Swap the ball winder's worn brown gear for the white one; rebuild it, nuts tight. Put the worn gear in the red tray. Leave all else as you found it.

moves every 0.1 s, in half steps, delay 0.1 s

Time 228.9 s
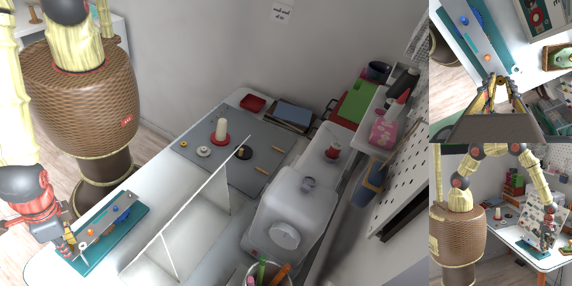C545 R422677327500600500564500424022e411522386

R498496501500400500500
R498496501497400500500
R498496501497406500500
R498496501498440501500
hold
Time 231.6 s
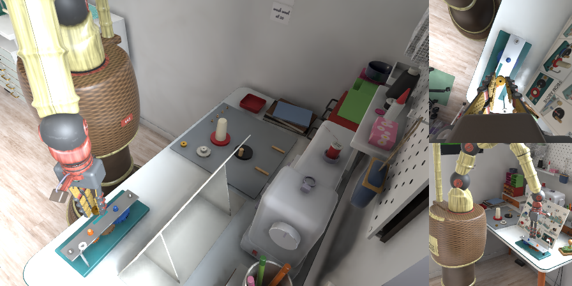C545 R438667355500600499599500484022e421506405

R554506599502512499500
R554508599502512499500
R554508599503512497500
R554508599503510497500
R554506599502510499500
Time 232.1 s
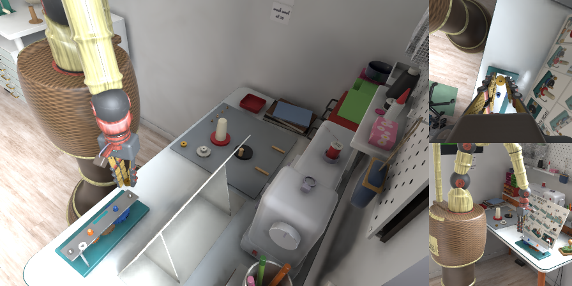C545 R453669381500600500596500473022e431504417

R554506599502512499500
R555506600502512499500
R554506599503512497500
R554508599503512497500
R554508599503512497500
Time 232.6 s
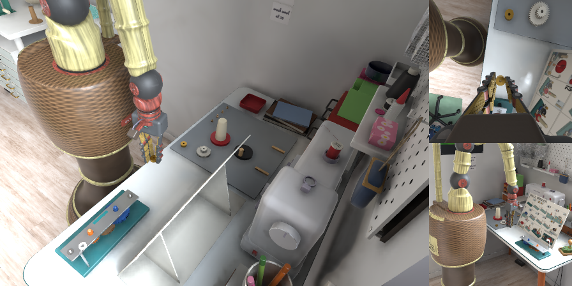C545 R468672407500600499593500463022e444504430

R554508599502512499500
R554506599502512499500
R554506599503510497500
R552508597503510497500
R552510597503512497500
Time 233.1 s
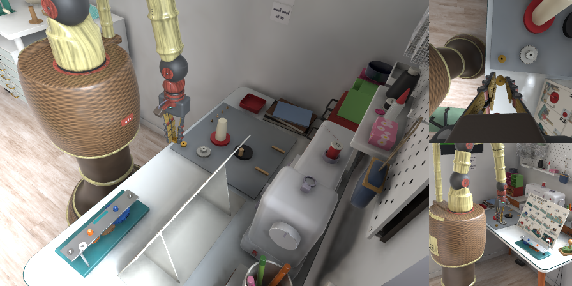C545 R482674434500600499588500453022e455506447

R551516593503512497500
R539534572504508499500
R526552546503506500500
R514550523
R505534506
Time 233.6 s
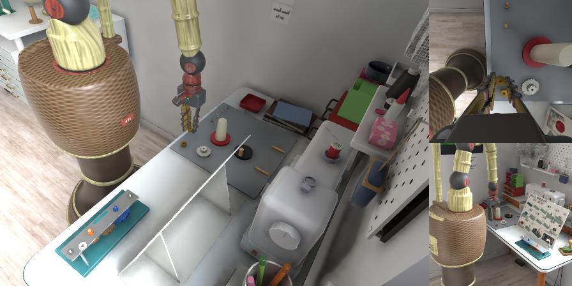C545 R493684453499600500584500446022e467515457

R499514498
hold
hold
hold
hold
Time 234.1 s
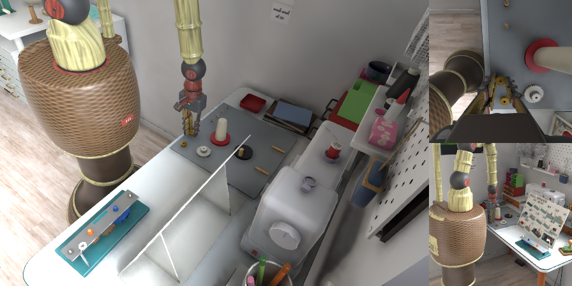C545 R493687453500600500584500446022e468517457

hold
hold
R496498498
hold
hold
hold
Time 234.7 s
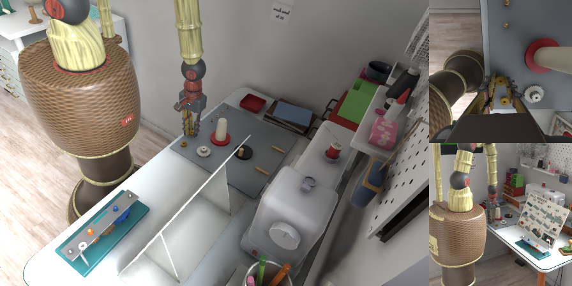C545 R493688453500600500584500446022e469517456

hold
R499500498
R499502498
R497502500
R497502500
R497502500
R497502500
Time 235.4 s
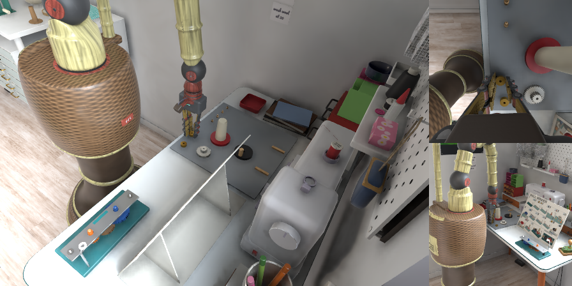C545 R493689453500600500584500446022e469518456

hold
R497496500
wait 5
R499498498500500500516
hold
hold
hold
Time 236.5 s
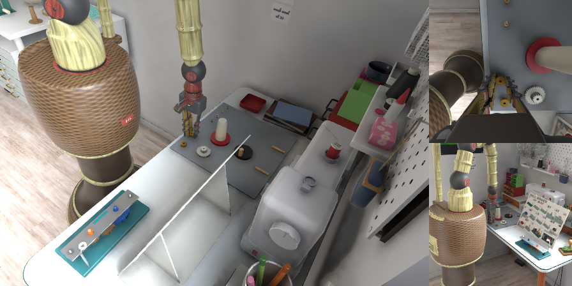C545 R493689453500600500584500446022e469518456

hold
hold
R497496500
hold
hold
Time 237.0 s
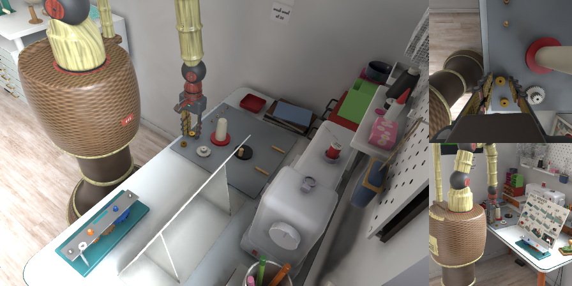C545 R493689453500600500584500446038e469518456

hold
R496480498
R495462494502500499528
R485444476
R473438455500500500500
R461450428
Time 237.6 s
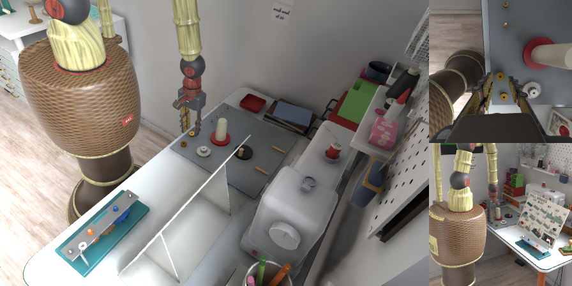C545 R491681449501600501584500446038e461509453

R450470409
R445482400
R445482400
R445482403
R445480403
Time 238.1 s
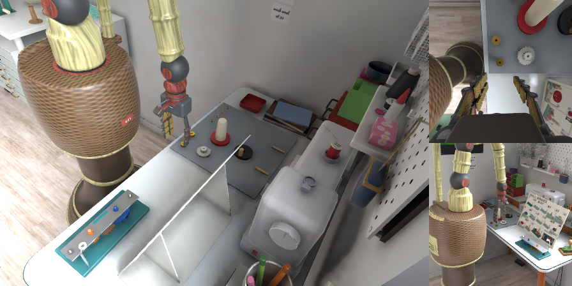C545 R478673425501600501584500446066e449504437

R444480401
R442482400
R442484400
R444482401
R444482401
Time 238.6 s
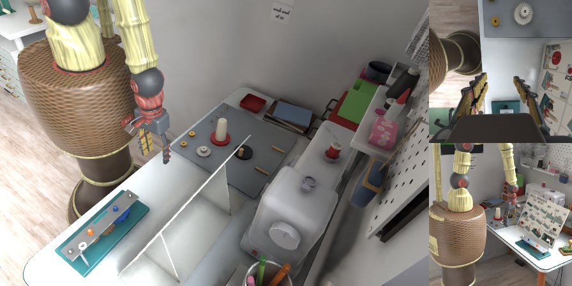C545 R464669399501600502584500446066e436502423

R444482401
R443482404497500503500
R445480403
R446480401
R445482403
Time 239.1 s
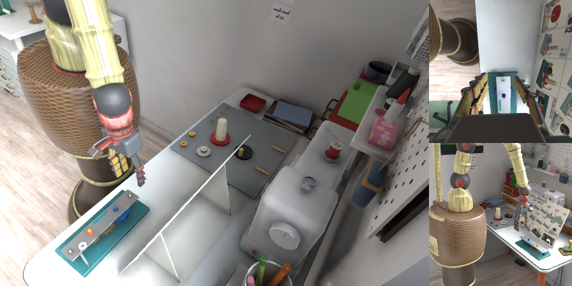C545 R449664373501600501584500446066e425502412

R445486403
R447496409
R461524431
R475552458
R489554483
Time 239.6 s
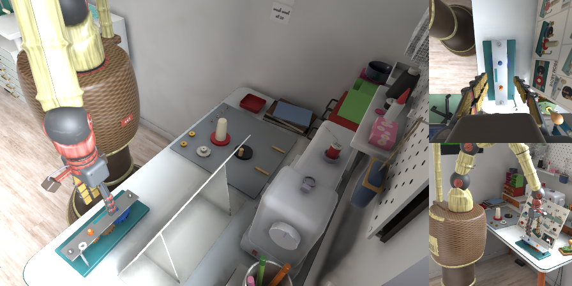C545 R437666350501600501584500446066e419509400

R497536497
R500516503
hold
hold
hold
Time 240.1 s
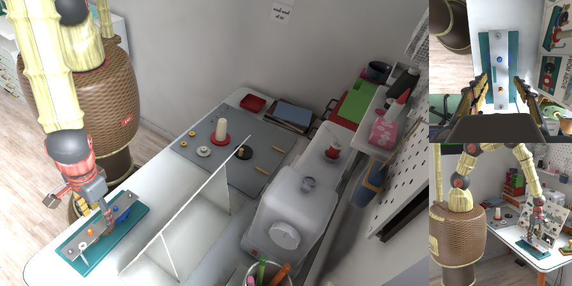C545 R437673349501600500584500446066e420513397

hold
R500496503
R499496506
hold
hold
hold
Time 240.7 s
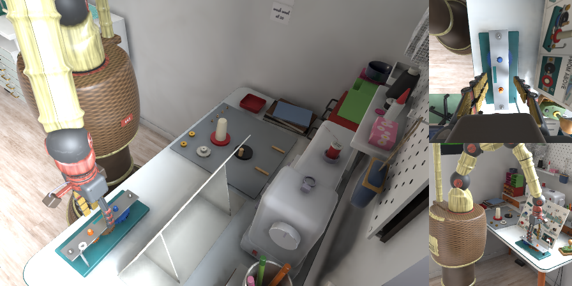C545 R437674349500600500584500446066e420513397

R500512503
R500528503
R500532503
R500526503
R500512503
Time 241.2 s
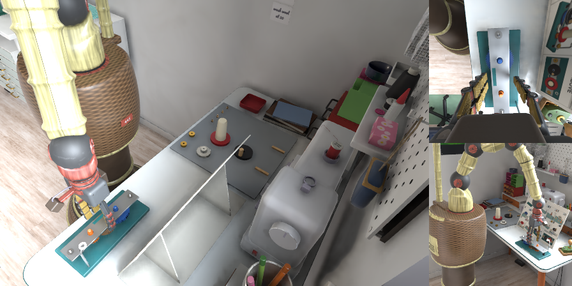C545 R437679349500600501584500446066e421518394

R498502504
hold
R498496504500500500472
hold
hold
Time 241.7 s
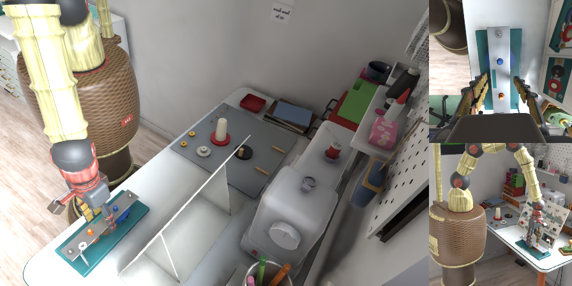C545 R437681349500600501584500446066e421518394

hold
hold
hold
hold
hold
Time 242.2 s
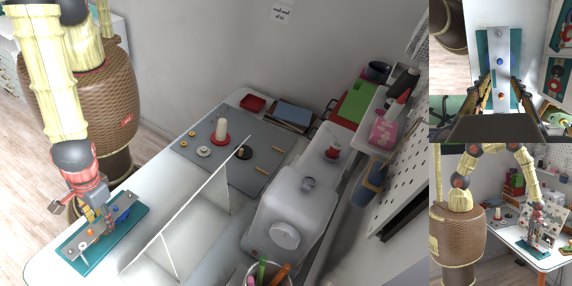C545 R437681349500600501584500446047e421518394

hold
hold
hold
hold
hold
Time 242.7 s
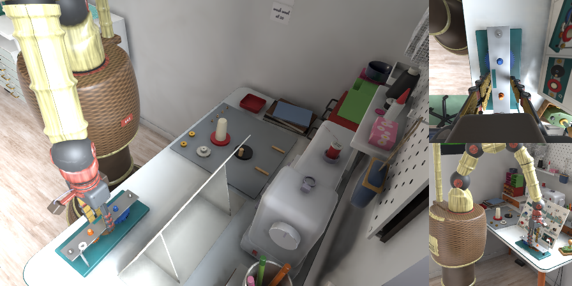C545 R437681349500600501584500446047e421518394

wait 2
R500482503
R500464503
R500448500
R498436501
R498418501
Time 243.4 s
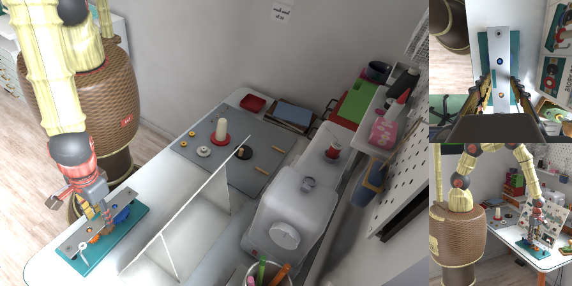C545 R437673349500600500584500446047e419511399

R498400501
R500392503
R506392508
R529410525
R553436545
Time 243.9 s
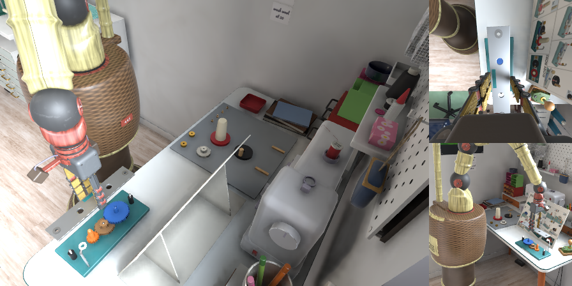C545 R438647350501600500584499446047e416495414

R573468562
R582488570
R584500573502502499500
R584500573
R581500573
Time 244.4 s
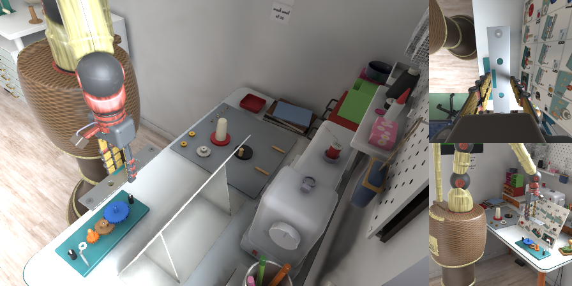C545 R458642367499600500584501445047e424492424

R581500573
R584500573
R586500574
R584502573
R583502571
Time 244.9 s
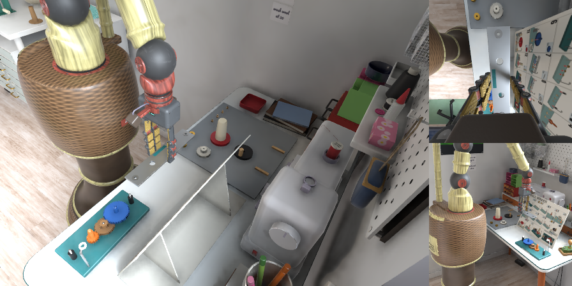C545 R481643386499600500584501445047e435492432

R583500571
R584500573500502497500
R584500573
R583500571
R581502573503500497500
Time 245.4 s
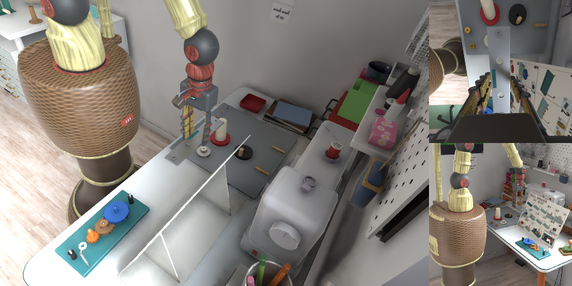C545 R503644405499600499583500444047e446495440

R583502571
R583500569
R583500569
R587500560
R594500550
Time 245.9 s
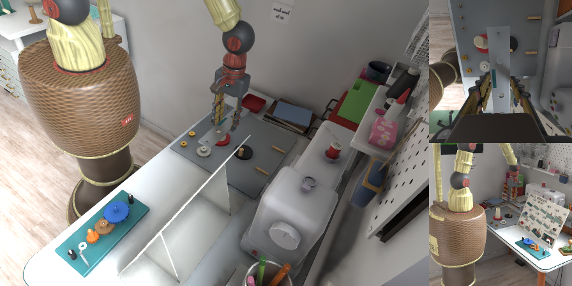C545 R526645423500600500583500444047e459500448

R601500533502502499500
R605502517
R605502501
R604504491
R598516486
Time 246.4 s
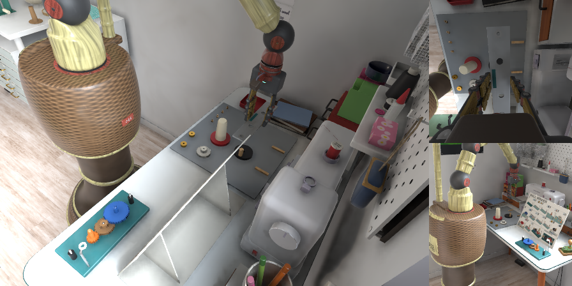C545 R555646429499600500582501443047e476513448

R584536485
R552568490
R522592495
R502604499
R497602500
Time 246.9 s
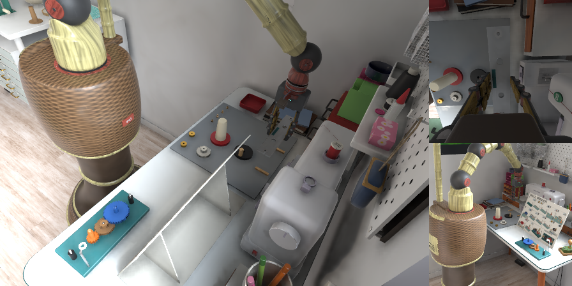C545 R571663426499600500582501443047e489532446

R496594501
R497582500
R496558498
R494534499
R497512500
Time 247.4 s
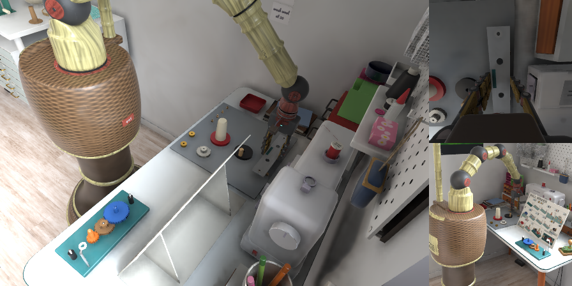C545 R571685426500600500582500443047e494545444

hold
hold
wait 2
R496496498
R495494497
hold
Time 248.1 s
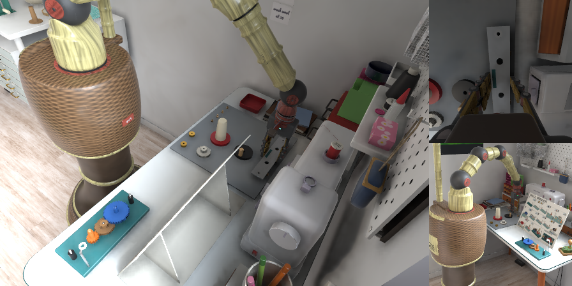C545 R571686426500600500582500443047e494546444

hold
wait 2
R497496500
R497498500500502500500
R497500500
R497502500
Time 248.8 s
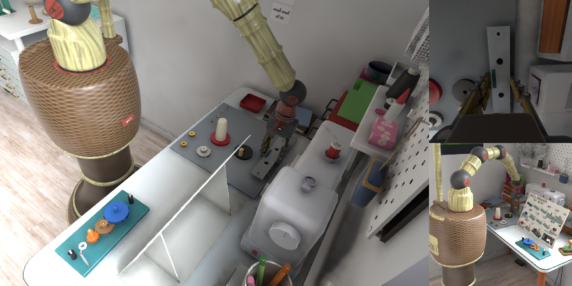C545 R570687426500600500582500443047e494546444

R497502500
R497500500
R497500500
R497500500
R496502498
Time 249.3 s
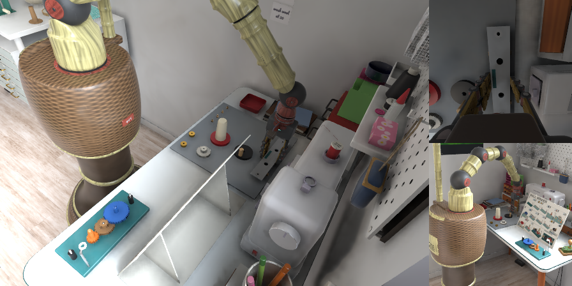C545 R570688426500600500582500443047e495548444

hold
R497496500
hold
hold
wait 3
R496496498500500500519
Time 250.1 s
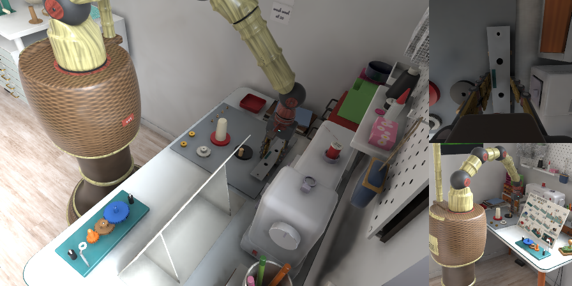C545 R571688426500600500582500443047e495548444

hold
hold
hold
hold
hold
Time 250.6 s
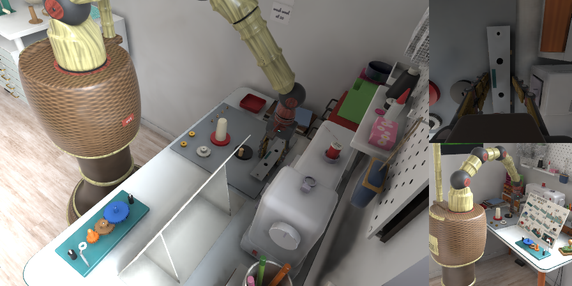C545 R570688426500600500582500443066e495548444

hold
hold
R496480501
R493462501499500498520
R476440496
R455434493
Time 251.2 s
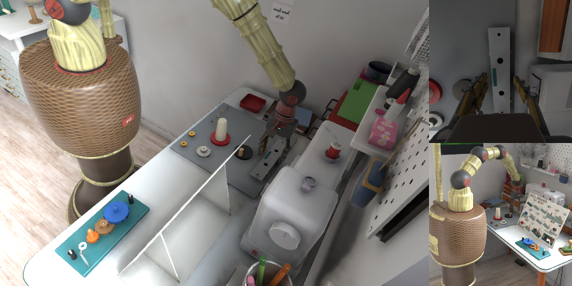C545 R570684426501600500582499443066e492541445

R427448488
R402470485
R392484483501498502500
R392486483
R392486483
